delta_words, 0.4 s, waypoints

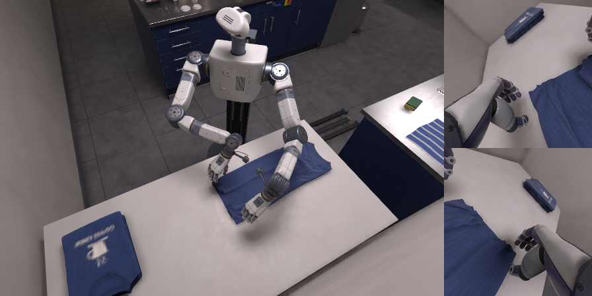R -12 1099 611, 0 100 0, -74 0 -68, 44, tips 15 17 124, 21 76 125, 4 76 125, -13 77 122, -28 78 110. L 133 1082 416, -2 100 0, 83 1 56, 43, tips 15 -18 124, 21 -76 126, 4 -76 126, -13 -77 122, -28 -78 109. Base. Camera 1183, 0 81 59, 100 0 0

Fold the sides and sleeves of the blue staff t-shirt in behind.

R down 3 near 1 open 1t500500500i500500500m500500500r500500500l500500500 L left 46 up 3 away 15 cw 13 tipright 1 open 1t500500500i500500500m500500500r500500500l500500500 B500500500
